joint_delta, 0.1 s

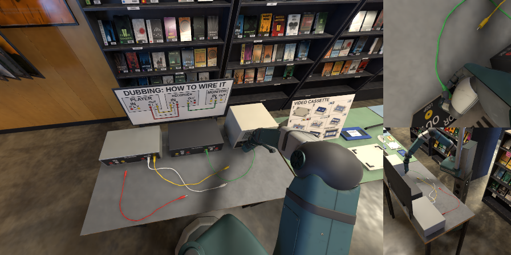R joints -42 45 95 22 -129, 531 376 33, 76 6 -64, -63 26 -73, 1, tips 19 35 106, 19 56 108, 7 45 63. Torso joints 665. Base. Head 57 51. Camera -19 236 750, 34 52 -78, 84 -54 0

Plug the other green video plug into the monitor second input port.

R499500500491497499t500507497i501493496m500500500 B500500500
